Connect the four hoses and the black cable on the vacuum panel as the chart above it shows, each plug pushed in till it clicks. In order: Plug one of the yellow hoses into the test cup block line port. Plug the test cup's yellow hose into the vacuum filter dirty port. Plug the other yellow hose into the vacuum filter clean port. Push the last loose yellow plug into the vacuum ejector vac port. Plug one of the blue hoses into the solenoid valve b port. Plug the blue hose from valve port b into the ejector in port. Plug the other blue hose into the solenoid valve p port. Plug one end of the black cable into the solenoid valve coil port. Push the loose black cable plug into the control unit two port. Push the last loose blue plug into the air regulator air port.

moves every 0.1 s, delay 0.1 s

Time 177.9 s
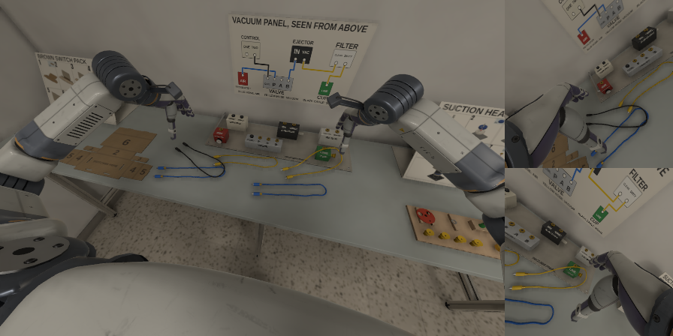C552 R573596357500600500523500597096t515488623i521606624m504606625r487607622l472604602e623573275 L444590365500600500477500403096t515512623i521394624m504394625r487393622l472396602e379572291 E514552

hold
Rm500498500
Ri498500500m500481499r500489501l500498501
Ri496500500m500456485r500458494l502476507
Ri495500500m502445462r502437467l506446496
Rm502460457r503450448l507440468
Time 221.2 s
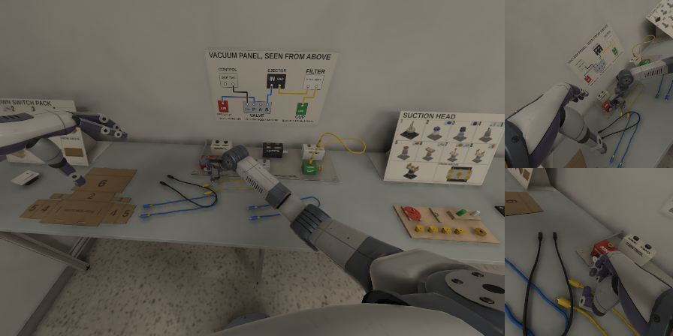C546 R455645373467593482453500588011t518528606i517566607m506544574r490540566l478539559e543614305 L425559315515594531459534415096t515512623i521394624m504394625r487393622l472396602e365573231 E487546

R489517497
R491514497
R495511500
R496508503
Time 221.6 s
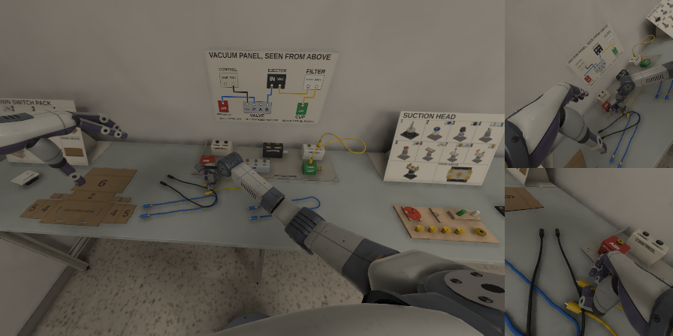C546 R450652372467593483455500589011t518528606i517566607m506544574r490540566l478539559e539615303 L425559315515594531459534415096t515512623i521394624m504394625r487393622l472396602e365573231 E487546

R497506504
R498507502
R500507501t499500501
hold
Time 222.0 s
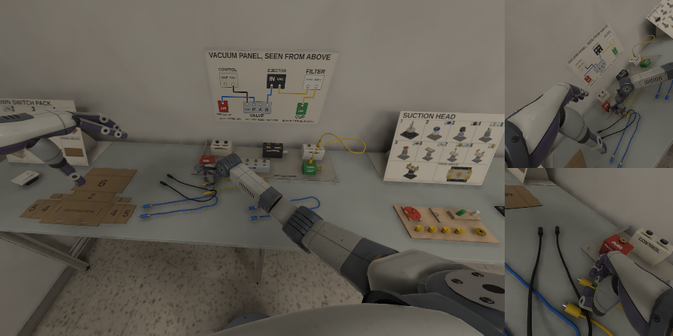C546 R450654373467593483455500589011t518528606i517566607m506544574r490540566l478539559e538614304 L425559315515594531459535415096t515512623i521394624m504394625r487393622l472396602e365573231 E487546

hold
Rt500505500i501495500
hold
hold
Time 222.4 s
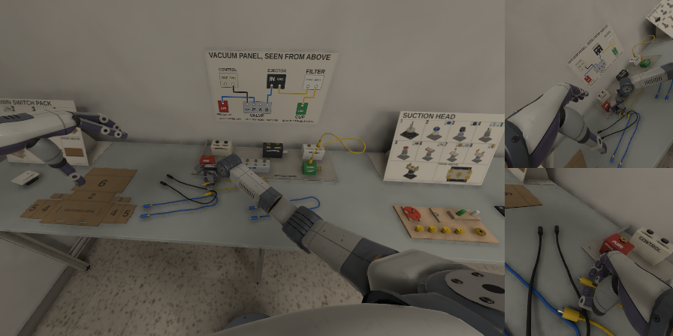C546 R450654373467593483455500589009t518529606i518564608m506544574r490540566l478539559e538614304 L425558315515594531459535415096t515512623i521394624m504394625r487393622l472396602e365573231 E487546

Ri500495500
hold
Rt499503500i500495500
Rt499504500i500495500
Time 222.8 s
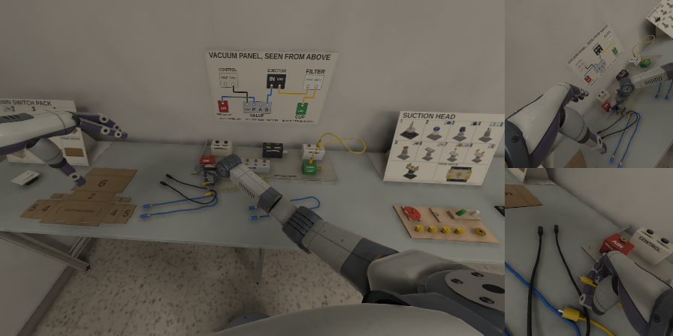C546 R450654373467593483455500589004t518532606i518558608m506544574r490540566l478539559e538614304 L425559315515594531459535415096t515512623i521394624m504394625r487393622l472396602e365573231 E487546

Rt499502499i500497499
Rt500510495i502491495m500500498r500500498l501500498
Rt501517491i503484490m500500497r500500497
Rt502519490i504483489m500500497l501501497
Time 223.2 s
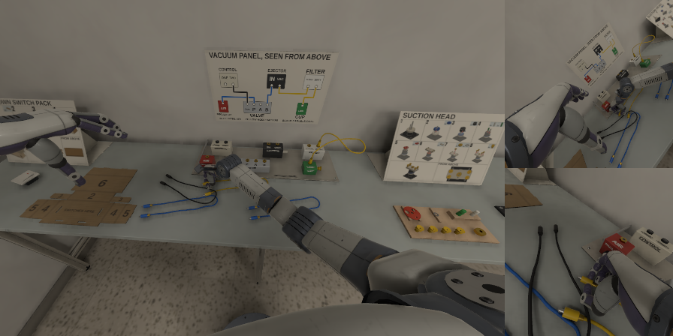C546 R450654373466593483455500589001t518534606i519556607m507544573r490540565l479539558e538614304 L425559315515594531459535415096t515512623i521394624m504394625r487393622l472396602e365573231 E487546

Rm500500497r500500497
Rm500500497r500500497l501500498
Rm500500497r500500497l500500498
Rt502518490m500500497r500500497l500500498
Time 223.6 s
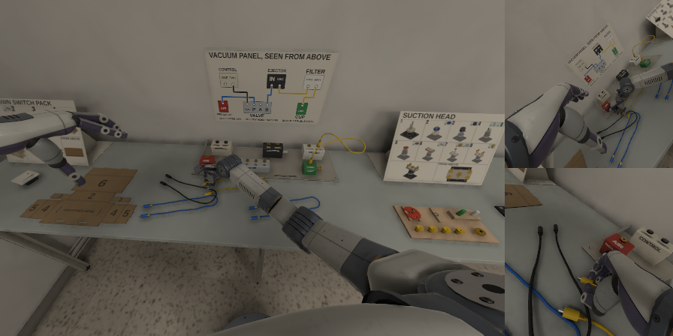C546 R450654373466593483455500589000t518534606i519555607m507544568r490540561l479540555e538614304 L425558315515594531459535415096t515512623i521394624m504394625r487393622l472396602e365573231 E487546

hold
R500501500i504483489m500500497r500501497l500501498
R500498500
R500493501
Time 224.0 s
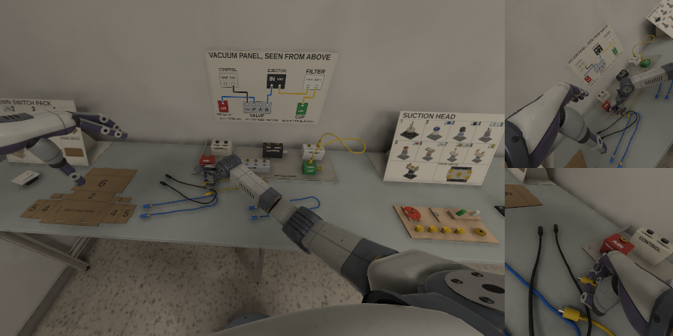C546 R449654373467593483455500589000t518535606i519556607m507544565r491541558l479541553e538614304 L425558315515594531459535415096t515512623i521394624m504394625r487393622l472396602e365573231 E487546

R501488501t502517491i503484490m500501498r499501499l500501498
R501484500t501512494i502488493m500501498r499501499
R500482500t501509496i502491495m500501498r500501499
R500482500r500501499
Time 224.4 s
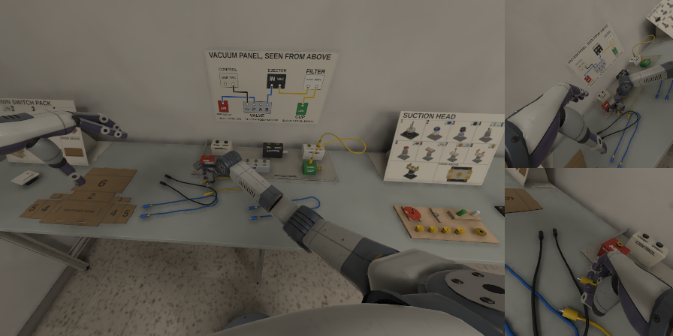C546 R450648373467593483455500589001t517534606i521556608m507545563r490542556l478542551e538614304 L425558315515594531459535415096t515512623i521394624m504394625r487393622l472396602e365573231 E487546

R500488500i499491495r500502499
R500496500
hold
hold
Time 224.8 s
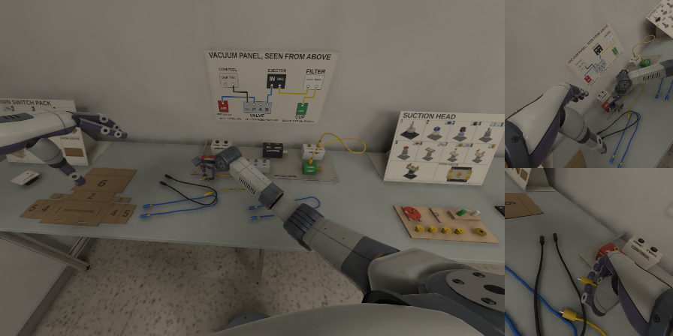C546 R450645373467593483455500589001t517534606i519556608m507545562r490544555l478542551e539613305 L425559315515594531459535415096t515512623i521394624m504394625r487393622l472396602e365573231 E487546

hold
R500498499500500499500
R505486497502500496500t501512494i502489493m500500501
R511471493504501493500e511496507
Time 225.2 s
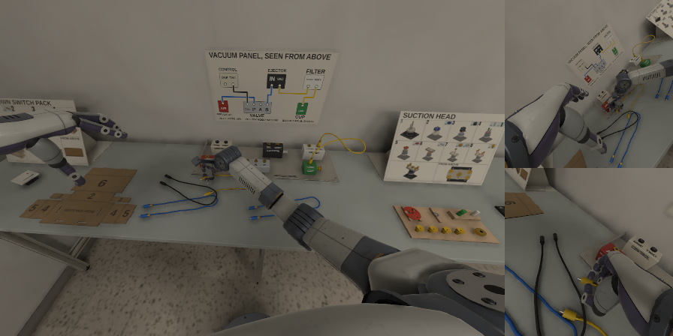C546 R451643372469594484455500589001t517534606i520556608m507545562r490544555l478542551e539613305 L425559315515594531459534415096t515512623i521394624m504394625r487393622l472396602e365573231 E487546

R523460487506501489500t502513493i501487492e525491514
R534457480507500486500t504516491i497487492e531491514
R542460476508500485500t505518489i498485490e531494510
R547466474507500485500t506520487i502482487e531496506
